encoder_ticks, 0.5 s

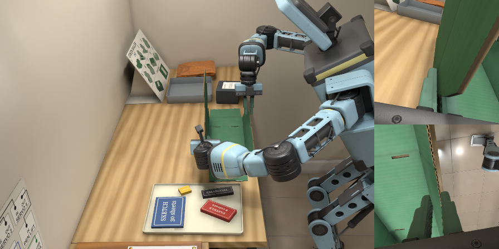R joints 123 28 -92 114 -85 74 -19, 423 -28 99, -4 25 -97, -97 -25 -3, 14. L joints 103 56 -92 87 -12 47 -101, 567 185 82, 16 -96 -24, -99 -16 1, 3. Torso joints 362. Base. Camera 266 1580 970, 23 -84 -50, -97 -22 -7
3449,2372,1003,3349,1085,2893,1830,14,3215,2690,1001,3033,1909,2584,904,3,362,0,0,2048

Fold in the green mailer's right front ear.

3416,2540,961,3483,1023,2891,1631,14,3209,2687,1002,3027,1911,2588,897,0,363,0,0,2048
